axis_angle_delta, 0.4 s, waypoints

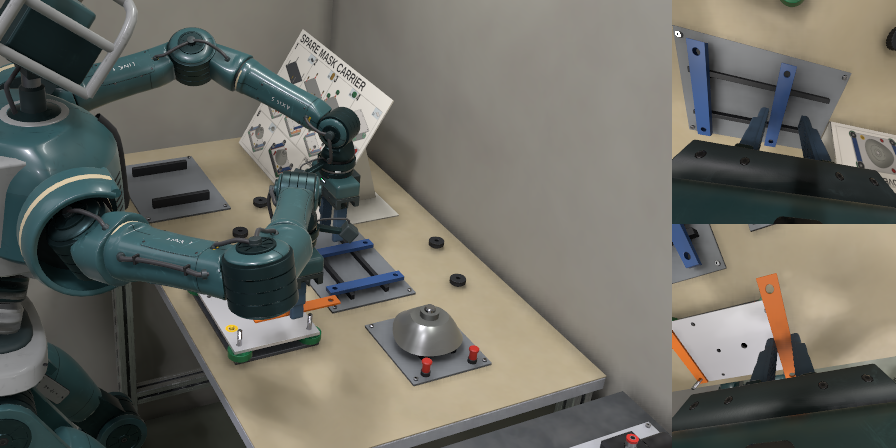R 360 -243 96, 1 2 -100, 1 -100 -2, 21. L 548 -2 67, 0 1 -100, -1 100 1, 42. Base. Camera -194 -1403 1002, 41 76 -50, 90 -44 6

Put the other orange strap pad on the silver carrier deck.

right position: -0.6 -0.6 -0.8; rotation: -0.99 0.11 0.00 1.0; gripper: 0.1
left position: 0.1 0.1 0.0; rotation: -0.96 0.01 0.28 0.2
base: -0.1 0.0 0.0
